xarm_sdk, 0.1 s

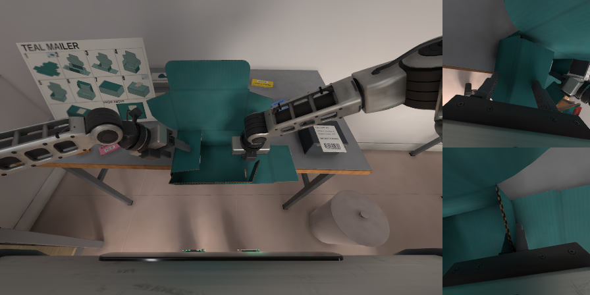R 414 -87 17, 22 0 -98, 2 -100 0, 2. L 384 140 92, 25 -48 -84, 0 -87 49, 70. Base. Head 0 56. Camera 109 1 521, 56 0 -83, 0 -100 0
right.set_servo_cartesian([413.9, -87.2, 16.7, 179.8, -12.6, 1.0])
right.set_gripper_position(17)
left.set_servo_cartesian([384.4, 140.3, 92.2, 149.6, -12.6, 7.3])
left.set_gripper_position(538)
base.move(0.0, 0.0, 0.0)
head.move(-0.1, 56.1)

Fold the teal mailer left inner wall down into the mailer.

right.set_servo_cartesian([412.4, -85.8, 11.7, 179.6, -12.4, 1.3])
right.set_gripper_position(1)
left.set_servo_cartesian([383.2, 135.5, 80.6, 151.2, -12.0, 7.0])
left.set_gripper_position(542)
base.move(0.0, -0.1, 0.0)
